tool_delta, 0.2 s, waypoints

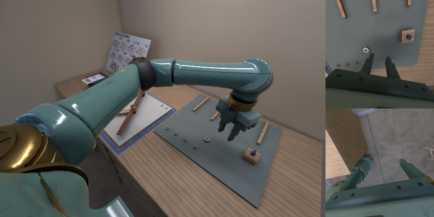R 536 213 -200, 0 100 0, 73 0 -69, 110. L 219 359 304, -1 100 0, 43 0 -90, 34. Base. Camera 1311, 0 63 77, 100 0 0

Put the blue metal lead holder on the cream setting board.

R500500500500500500500 L537542500500501505500 B500500500
